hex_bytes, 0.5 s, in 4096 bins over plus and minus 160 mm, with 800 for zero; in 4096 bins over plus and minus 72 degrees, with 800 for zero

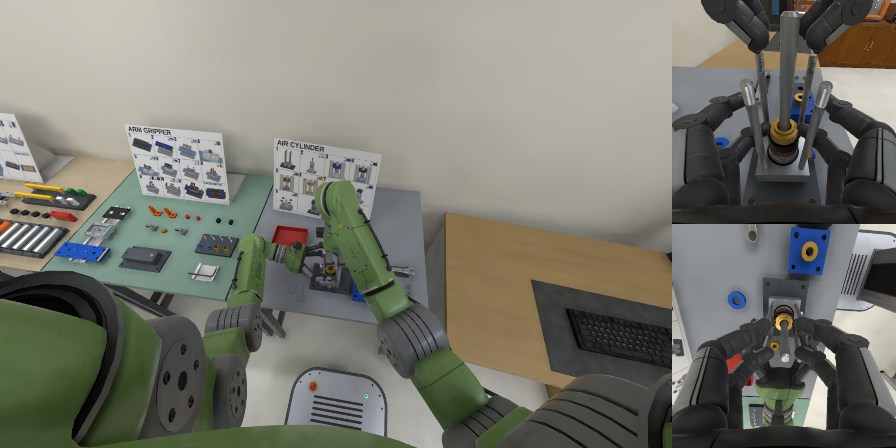R 1 655 357, 0 100 0, -5 0 -100, 23, tips 18 -20 146, 18 19 147, -18 20 147, -18 -20 147. L -18 736 359, 96 26 -14, -14 0 -99, 74, tips 18 45 147, 18 -45 147, -18 -21 147, -18 22 147. Base. Camera 838, 0 81 59, 100 0 0

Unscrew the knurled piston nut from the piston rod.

7AA75380A7FC7F924DD10800800800800800800800800800800800800800800800800800800692800800800800800800800800800800800800800800800
